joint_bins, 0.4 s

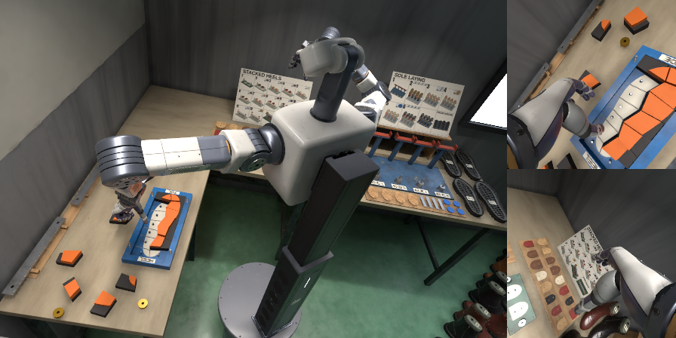R joints 72 62 -42 112 -112 95 -141, 539 -317 447, 0 0 -100, 100 0 0, 96, tips 15 -12 123, 21 106 124, 4 106 125, -13 107 122, -28 104 102. L joints 14 105 -71 114 48 -19 82, 276 511 91, -22 -28 -94, -80 -50 33, 61, tips 15 -9 124, 24 -85 126, 6 -85 125, -10 -40 66, -21 -39 59. Torso joints 828. Camera -471 631 1066, 57 -46 -68, -50 -85 16

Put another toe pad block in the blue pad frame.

128 128 128 128 128 128 128 255 128 128 128 128 128 128 128 128 128 128 128 128 128 128 128 155 114 113 126 59 92 181 164 128 128 128 128 128 128 128 128 128 128 128 128 128 128 128 128
